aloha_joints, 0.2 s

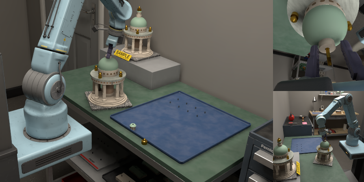R joints -19 23 0 106 -4 67 37, 477 182 234, -16 16 -98, -71 -71 0, 36. Torso joints 529. Camera -429 -1001 729, 61 67 -42, 75 -66 5
[-0.328, 0.409, -0.002, 1.850, -0.076, 1.166, 0.650, 0.51, 0.529]

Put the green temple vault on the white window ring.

[-0.330, 0.374, -0.003, 1.796, -0.123, 1.271, 0.638, 0.51, 0.529]
